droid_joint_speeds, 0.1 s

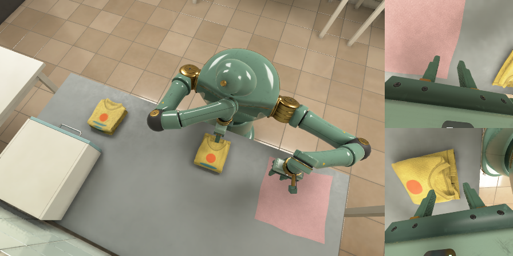R joints 128 7 -71 128 -123 130 -17, 373 -1 75, 20 1 -98, -98 -6 -20, 60. L joints 145 71 -91 126 156 -123 101, 466 294 98, 8 -9 -99, 1 -100 9, 40. Torso joints 79. Base. Camera 767 45 1060, -35 -17 -92, -39 92 -2

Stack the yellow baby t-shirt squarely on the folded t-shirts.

[0.01, 0.00, -0.02, -0.04, 0.00, -0.01, -0.03, 0.45, -0.03, 0.01, 0.00, -0.02, -0.02, 0.01, -0.04, 0.64, 0.000, -0.150, -0.060, 0.00]
